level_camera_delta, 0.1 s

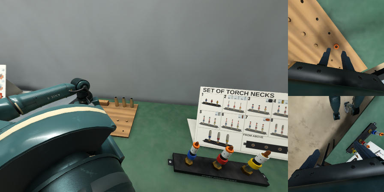R 326 146 -57, 0 100 0, -64 0 76, 110. L -293 409 415, 1 100 0, -87 1 -50, 35. Base. Head 50 32. Camera 487, 0 53 85, 100 0 0

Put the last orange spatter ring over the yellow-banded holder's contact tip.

R500500500 L500508500500500500500 B500500500
